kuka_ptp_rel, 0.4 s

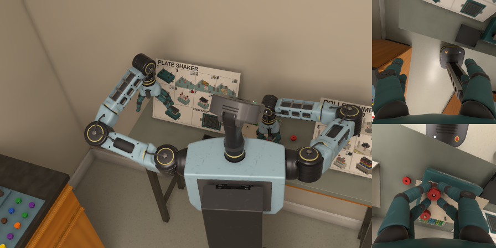R joints 82 41 -94 115 -99 84 160, 401 -108 104, 0 0 -100, -8 100 0, 11, tips 18 -14 131, 19 14 131, -19 14 131, -19 -14 131. L joints 110 77 -79 113 -73 116 -50, 379 347 345, 0 0 -100, 0 -100 0, 112, tips 19 66 131, 19 -66 131, -19 -66 131, -19 66 131. Torso joints 780. Base. Camera -830 -96 1638, 64 17 -75, 12 -98 -12

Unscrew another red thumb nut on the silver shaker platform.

R: PTP_REL {A1 0.05, A2 0.20, A3 0.03, A4 0.22, A5 0.05, A6 0.04, A7 0.01}
R: GRIP(0.6)
R: SET_thumb({thumb_x -0.2, thumb_y 5.6, thumb_z 0.7})
R: SET_index({index_x 0.0, index_y -5.1, index_z 0.4})
R: SET_middle({middle_x 0.0, middle_y -5.1, middle_z 0.7})
R: SET_ring({ring_x 0.0, ring_y 3.4, ring_z -0.1})
